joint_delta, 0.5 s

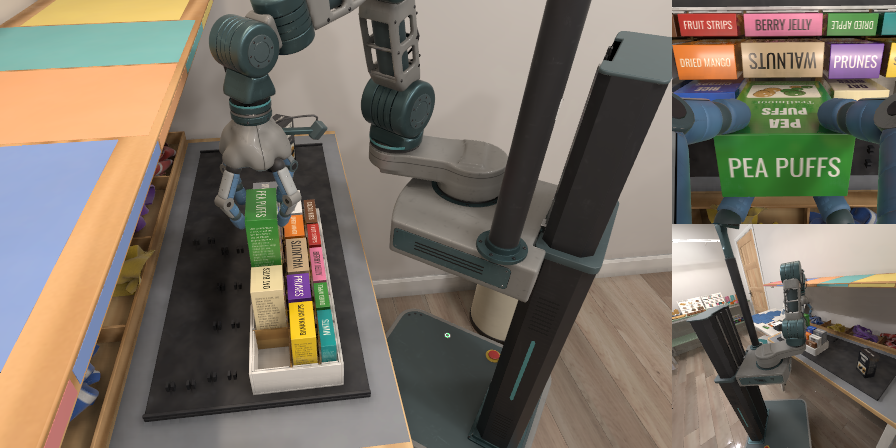R joints -15 -64 8 100 1 70 -5, 291 396 240, 1 2 -100, 11 99 2, 71, tips 0 -45 157, 46 0 157, 0 45 157, -46 0 157. Torso joints 591. Base. Camera -158 868 704, 42 -66 -62, -85 -53 -1

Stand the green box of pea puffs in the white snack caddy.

R512487538559496403504485t500513497i480501494m499479493r521501494 B500500500
